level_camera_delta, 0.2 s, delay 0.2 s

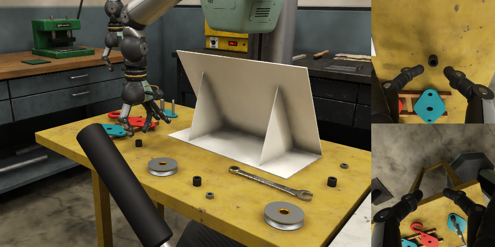R -282 259 1497, 0 100 0, 89 0 46, 32, tips 0 -26 145, 23 100 131, 0 24 147, -23 100 132. L -136 350 984, 0 100 0, -69 0 -73, 31, tips 0 26 145, 23 -99 133, 0 -22 146, -23 -99 133. Base. Camera 1263, 0 32 95, 100 0 0

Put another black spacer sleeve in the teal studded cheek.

R500500500500500500501t500500500i500503497m500500500r500503497 L501505500500500500501t500500500i500496496m500498500r500496496
